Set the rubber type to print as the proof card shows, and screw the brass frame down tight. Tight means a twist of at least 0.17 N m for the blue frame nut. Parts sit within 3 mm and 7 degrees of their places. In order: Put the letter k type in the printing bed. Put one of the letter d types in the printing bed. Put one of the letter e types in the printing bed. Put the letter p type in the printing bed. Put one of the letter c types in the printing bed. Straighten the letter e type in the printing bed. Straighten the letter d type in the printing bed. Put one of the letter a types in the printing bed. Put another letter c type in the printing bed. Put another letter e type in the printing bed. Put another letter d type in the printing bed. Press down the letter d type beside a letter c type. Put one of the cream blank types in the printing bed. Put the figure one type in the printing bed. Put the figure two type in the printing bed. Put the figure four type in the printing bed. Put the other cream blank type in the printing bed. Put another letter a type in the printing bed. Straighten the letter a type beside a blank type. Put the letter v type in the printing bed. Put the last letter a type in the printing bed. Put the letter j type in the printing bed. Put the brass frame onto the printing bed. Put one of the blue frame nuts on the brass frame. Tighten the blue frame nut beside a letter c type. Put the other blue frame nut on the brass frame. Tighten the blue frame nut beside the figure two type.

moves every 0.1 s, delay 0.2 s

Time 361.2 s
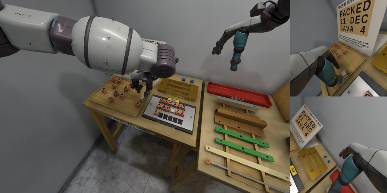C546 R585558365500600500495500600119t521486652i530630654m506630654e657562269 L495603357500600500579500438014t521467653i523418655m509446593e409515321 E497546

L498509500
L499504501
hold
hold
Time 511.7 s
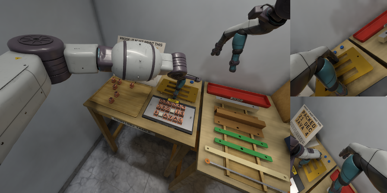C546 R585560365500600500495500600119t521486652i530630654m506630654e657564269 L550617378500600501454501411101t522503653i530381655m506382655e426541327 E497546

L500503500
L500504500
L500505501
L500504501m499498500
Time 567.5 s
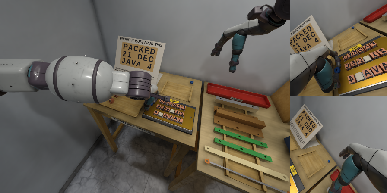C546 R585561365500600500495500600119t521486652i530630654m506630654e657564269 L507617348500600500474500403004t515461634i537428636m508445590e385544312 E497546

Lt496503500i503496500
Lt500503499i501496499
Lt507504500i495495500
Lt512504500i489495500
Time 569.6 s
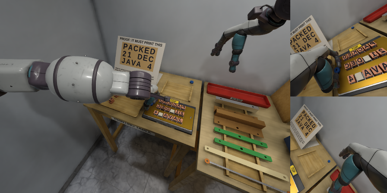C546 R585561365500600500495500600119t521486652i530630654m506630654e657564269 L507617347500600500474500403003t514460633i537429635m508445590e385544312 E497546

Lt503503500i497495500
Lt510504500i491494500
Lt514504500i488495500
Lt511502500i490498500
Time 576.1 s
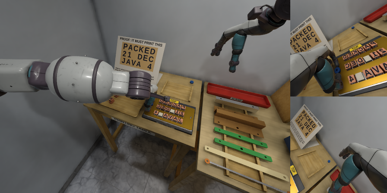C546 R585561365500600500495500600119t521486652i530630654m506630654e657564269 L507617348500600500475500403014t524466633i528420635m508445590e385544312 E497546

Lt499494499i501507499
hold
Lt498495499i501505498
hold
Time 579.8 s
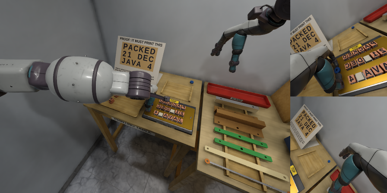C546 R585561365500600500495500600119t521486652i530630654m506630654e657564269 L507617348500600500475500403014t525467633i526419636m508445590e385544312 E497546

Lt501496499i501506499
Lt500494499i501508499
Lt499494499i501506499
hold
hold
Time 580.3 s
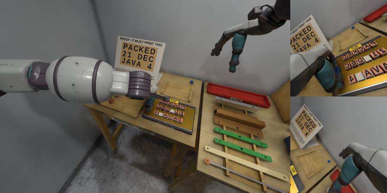C546 R585561365500600500495500600119t521486652i530630654m506630654e657564269 L507617348500600500474500403010t527464633i527423635m508445590e385544312 E497546

hold
hold
Lt499496499
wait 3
Lt500497498
Lt500499499i500500499
Lt501502500i500496500
Lt500503500i500496500
Li500497500
hold
hold
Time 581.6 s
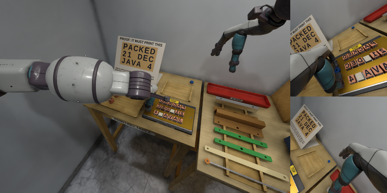C546 R585561365500600500495500600119t521486652i530630654m506630654e657564269 L507617348500600500475500403012t526466633i527421635m508445590e385544312 E497546

hold
Li500499500m500500501
Lt499500500i499497500m500501503
hold
Lt499498500i500502500m500500502
Lt499495500i500505500
Li500505500
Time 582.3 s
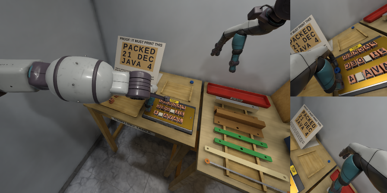C546 R585561365500600500495500600119t521486652i530630654m506630654e657564269 L507617348500600500474500403015t525467633i526417635m508446592e385544312 E497546

Lt500499500i500505500
Lt500502500i500505500
Lt500501499i500501499
Lt500498498i500502498m500500498
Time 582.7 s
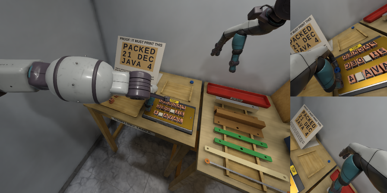C546 R585561365500600500495500600119t521486652i530630654m506630654e657564269 L507617348500600500474500403010t524464634i526422636m508446593e385544312 E497546

Lm500501496
Lt501496499i501503499
Lm500500496
Lm500500496
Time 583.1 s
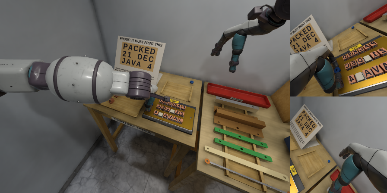C546 R585561365500600500495500600119t521486652i530630654m506630654e657564269 L507617348500600500474500403009t524464632i526423635m508446590e385544312 E497546

Li500504499m500500496
Lt500497499m500500496
hold
Lm500499497
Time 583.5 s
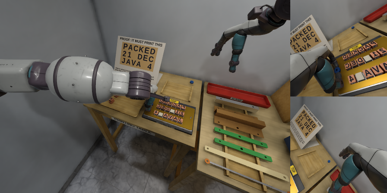C546 R585561365500600500495500600119t521486652i530630654m506630654e657564269 L507617348500600500474500403009t524464633i526424635m509446585e385544312 E497546

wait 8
Lt500498499i500501499m500500502
Lt500502500i500496500m500500503
Lt500503500i500495500m500500504
Lm500500503
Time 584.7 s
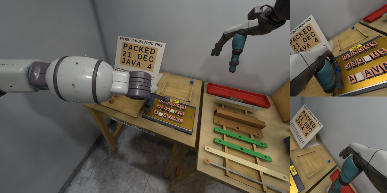C546 R585561365500600500495500600119t521486652i530630654m506630654e657564269 L507617348500600500474500403009t524464633i526423635m509445582e385544312 E497546

Lm500500503
hold
Lt500499500i500501500m500500502
Lt500497500i500504500
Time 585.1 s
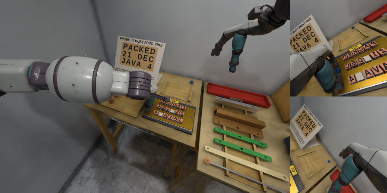C546 R585561365500600500495500600119t521486652i530630654m506630654e657564269 L507617348500600500474500403014t524467633i526419635m508445587e385544312 E497546

Lt500495499i500507499m500500501
Lt501494499i501508499m500500501
Lt499495499
Li502505499m500500501
Lt497495498i503505498
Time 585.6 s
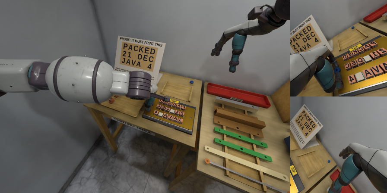C546 R585561365500600500495500600119t521486652i530630654m506630654e657564269 L507617348500600500474500403009t524464633i526423635m508445588e385544312 E497546

Lt496494499i504506498
Lt495494499i504506498
Lt495493499i504507498m500500501
Lt496492498i504507498
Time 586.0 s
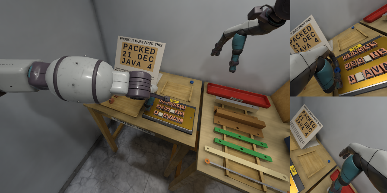C546 R585561365500600500495500600119t521486652i530630654m506630654e657564269 L507617348500600500475500403008t521463633i530424636m508445589e385544312 E497546

Lt497492498i503507498
Lt498492498
Lt497498500i503501500
Lt496501500i504497500
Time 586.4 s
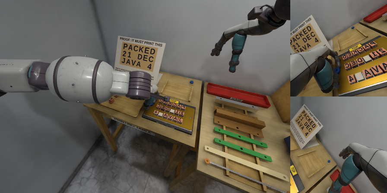C546 R585561365500600500495500600119t521486652i530630654m506630654e657564269 L507617348500600500474500403004t513460633i537428636m508445590e385544312 E497546

Lt496502500
Lt501503500i500495500
Lt508504500i494494500
Lt513505500i488494500
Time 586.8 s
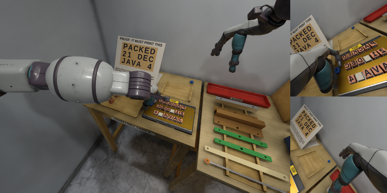C546 R585561365500600500495500600119t521486652i530630654m506630654e657564269 L507617348500600500475500403004t509461633i541427636m508445590e385544312 E497546

Lt512504500i488496500
Lt508501499i493500499
Lt503497499i497505499
Lt501494499i499508499
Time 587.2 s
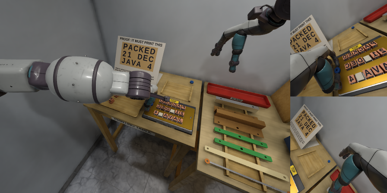C546 R585561365500600500495500600119t521486652i530630654m506630654e657564269 L507617348500600500475500403013t521466633i530420636m508445590e385544312 E497546

Lt499494499i500507499
Li501506499
Lt498495498i502505498
Lt497494498i504506498
Lt496493499i505506498
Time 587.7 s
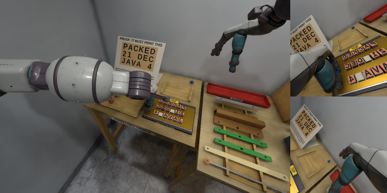C546 R585561365500600500495500600119t521486652i530630654m506630654e657564269 L507617348500600500474500403009t523464633i526424636m508445590e385544312 E497546

Lt495493499i505507498
Lt495492499i504507498
Lt496492498i503507498
Lt498492498i502507498
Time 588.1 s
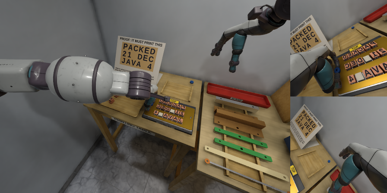C546 R585561365500600500495500600119t521486652i530630654m506630654e657564269 L507617348500600500475500403007t518462633i533425636m508445590e385544312 E497546

Lt497497500i503502500
Lt496500500i503499500
Lt496502500i503497500
Lt499503500i501496500
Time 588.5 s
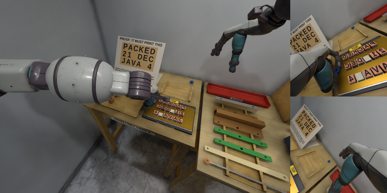C546 R585561365500600500495500600119t521486652i530630654m506630654e657564269 L507617348500600500474500403002t512459633i538429636m508445590e385544312 E497546

Lt505504500i496494500
Lt511505500i490494500
Lt513504500i488495500
Lt510502499i491498499
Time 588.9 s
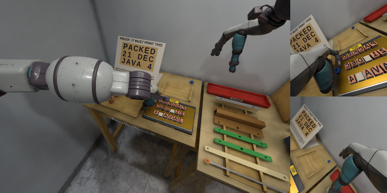C546 R585561365500600500495500600119t521486652i530630654m506630654e657564269 L507617348500600500475500403007t510462633i539424636m508445590e385544312 E497546

Lt505498499i495503499
Lt502495499i499507499
Lt501494499i500508499
Lt499495499i501506499
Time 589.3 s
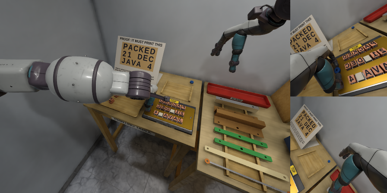C546 R585561365500600500495500600119t521486652i530630654m506630654e657564269 L507617348500600500475500403012t524465633i527420635m508445590e385544312 E497546

Lt498495499i502505499
Lt497495498i503505498
Lt496494498i504506498
Lt496494498i505506498
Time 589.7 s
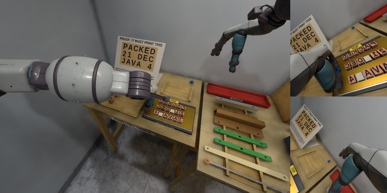C546 R585561365500600500495500600119t521486652i530630654m506630654e657564269 L507617348500600500475500403008t523463633i527424636m508445590e385544312 E497546

Lt495493499i505507498
Lt496492499i504507498
Lt497492499i502507498
Li501506498
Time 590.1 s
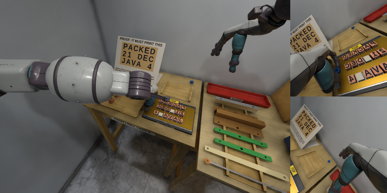C546 R585561365500600500495500600119t521486652i530630654m506630654e657564269 L507617348500600500475500403006t517462633i534426635m508445590e385544312 E497546

Lt497499500i503500500
Lt496502500i504497500
Li503496500
Lt502504499i498495500
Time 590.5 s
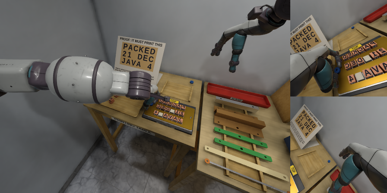C546 R585561365500600500495500600119t521486652i530630654m506630654e657564269 L507617348500600500475500403002t511459633i539429635m508445590e385544312 E497546

Lt509504499i492494500
Lt513505500i488494500
Lt511503500i489497500
Lt507500500i494501500
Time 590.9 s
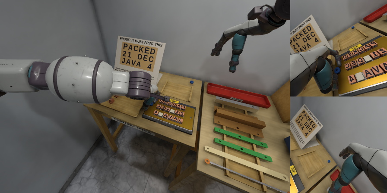C546 R585561365500600500495500600119t521486652i530630654m506630654e657564269 L507617348500600500475500403009t513463632i537423635m508445590e385544312 E497546

Lt503496499i498505499
Lt501494499i500508499
hold
Lt499495499i501505499
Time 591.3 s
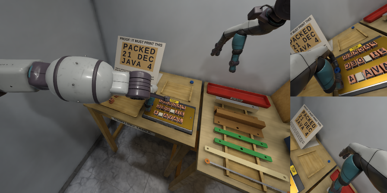C546 R585561365500600500495500600119t521486652i530630654m506630654e657564269 L507617348500600500475500403011t524465632i527422635m508445590e385544312 E497546

Lt498495499i503505498
Lt497494499i504505498
Lt495494499i504506498
Lt495493498i504507498
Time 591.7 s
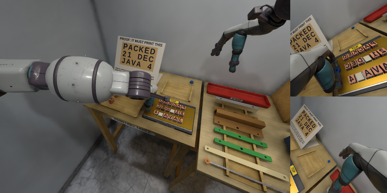C546 R585561365500600500495500600119t521486652i530630654m506630654e657564269 L507617348500600500474500403008t522463633i529424636m508445590e385544312 E497546

Lt495492498i504507498
Lt496492498i503507498
Lt498492499i502507498
Lt497498500i502501500
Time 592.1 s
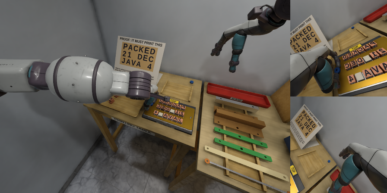C546 R585561365500600500495500600119t521486652i530630654m506630654e657564269 L507617348500600500474500403004t514461633i536427635m508445590e385544312 E497546

Lt496501500i503498500
Lt496502500i503496500
Lt500503500i501495500
Lt507504500i495494500
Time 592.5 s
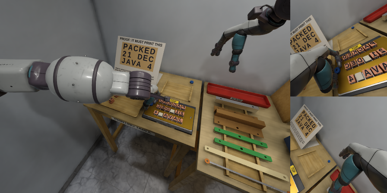C546 R585561365500600500495500600119t521486652i530630654m506630654e657564269 L507617348500600500475500403003t509460633i540428635m508445590e385544312 E497546

Lt512505500i489494500
Lt513504500i488496500
Lt509501500i492499500
Lt504498499i496504499
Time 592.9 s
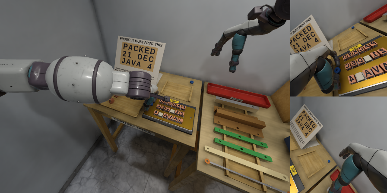C546 R585561365500600500495500600119t521486652i530630654m506630654e657564269 L507617348500600500475500403012t518465633i532420636m508445590e385544312 E497546

Lt501495499i499507499
Lt500494499i500507499
Lt499494499i501506499
Lt498495498i502506498
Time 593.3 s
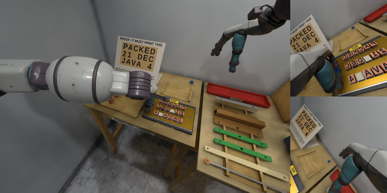C546 R585561365500600500495500600119t521486652i530630654m506630654e657564269 L507617348500600500475500403009t524464633i526423636m508445590e385544312 E497546

Lt497494498i504506498
Lt496494498i505506498
Lt495493499i505507498
Lt495492499i504507498
Lt496492499i503507498
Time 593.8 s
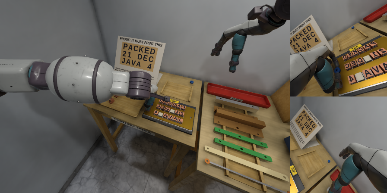C546 R585561365500600500495500600119t521486652i530630654m506630654e657564269 L507617348500600500475500403008t520463633i530424636m508445590e385544312 E497546

Lt497492498i502507498
hold
Lt497500500i503500500
Lt496502500i504496500
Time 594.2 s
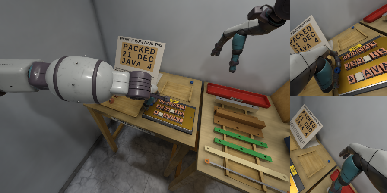C546 R585561365500600500495500600119t521486652i530630654m506630654e657564269 L507617348500600500475500403002t513459633i537428636m508445590e385544312 E497546

Lt498503500i503496500
Lt503504500i497494500
Lt510505500i491494500
Lt513504500i487495500
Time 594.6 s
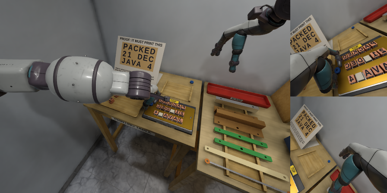C546 R585561365500600500495500600119t521486652i530630654m506630654e657564269 L507617348500600500475500403005t509461633i541426635m508445590e385544312 E497546

Lt511502500i490498500
Lt506499499i495502499
Lt503496499i499506499
Lt501494499i500508499
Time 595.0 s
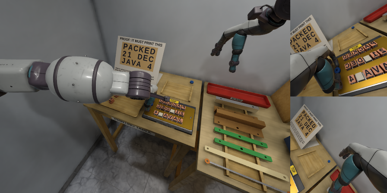C546 R585561365500600500495500600119t521486652i530630654m506630654e657564269 L507617348500600500475500403013t522465633i528420636m508445590e385544312 E497546

Lt499495499
Li501505499
Lt498495499i503505498
Lt496494499i504505498
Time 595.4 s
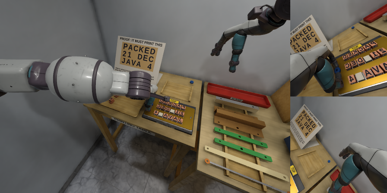C546 R585561365500600500495500600119t521486652i530630654m506630654e657564269 L507617348500600500474500403009t524463633i527424636m508445590e385544312 E497546

Lt495494498i505506498
Lt495493498i505507498
Lt496492498i504507498
Lt497492499i503507498
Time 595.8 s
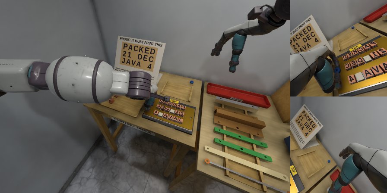C546 R585561365500600500495500600119t521486652i530630654m506630654e657564269 L507617348500600500475500403007t519462633i531425636m508445590e385544312 E497546

Lt498492498
Lt497498500i503501500
Lt496501500i503497500
Lt497502500i503496500
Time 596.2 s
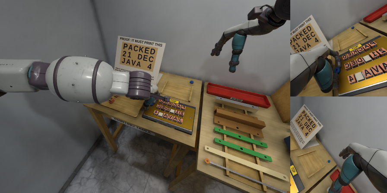C546 R585561365500600500495500600119t521486652i530630654m506630654e657564269 L507617348500600500474500403002t512459633i538429635m508445590e385544312 E497546

Lt501504500i499495500
Lt507505500i493494500
Lt513505500i489494500
Lt513503500i489496500
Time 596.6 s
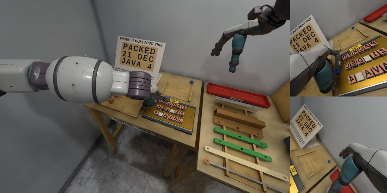C546 R585561365500600500495500600119t521486652i530630654m506630654e657564269 L507617348500600500475500403007t510462633i540424635m508445590e385544312 E497546

Lt508500500i493500500
Lt503497499i497505499
Lt501494499i499508499
Lt499494499i500507499
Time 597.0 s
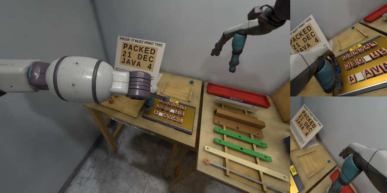C546 R585561365500600500495500600119t521486652i530630654m506630654e657564269 L507617348500600500475500403013t524466633i528420635m508445590e385544312 E497546

Li501505499
Lt498495498i502505498
Lt497494498i504506498
Lt496494498i505506498
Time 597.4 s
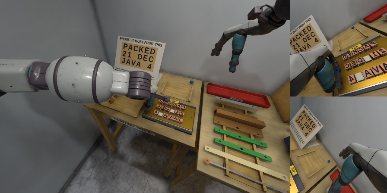C546 R585561365500600500495500600119t521486652i530630654m506630654e657564269 L507617348500600500474500403009t523464633i527424636m508445590e385544312 E497546

Lt495493498i505507498
Lt495492498i504507498
Lt496491498i503507498
Li502507498
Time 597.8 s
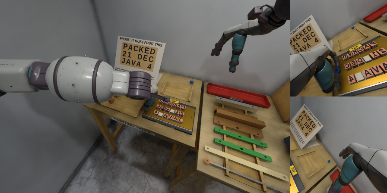C546 R585561365500600500495500600119t521486652i530630654m506630654e657564269 L507617348500600500474500403006t517462633i534426636m508445590e385544312 E497546

Lt497497500i503502500
Lt496500500i503499500
Lt496502500i503496500
Lt498503500i501496500
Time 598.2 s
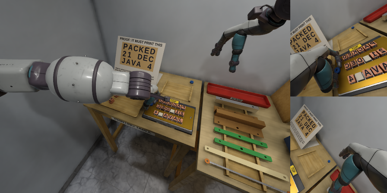C546 R585561365500600500495500600119t521486652i530630654m506630654e657564269 L507617348500600500474500403002t511459633i539429636m508445590e385544312 E497546

Lt505504500i496494500
Lt511505500i490494500
Lt514504500i488495500
Lt510502500i491498500
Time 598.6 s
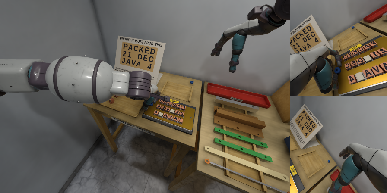C546 R585561365500600500495500600119t521486652i530630654m506630654e657564269 L507617348500600500475500403009t512463633i538423636m508445590e385544312 E497546

Lt505498499i496503499
Lt502495499i499507499
Lt501494499i500508499
Lt499495499
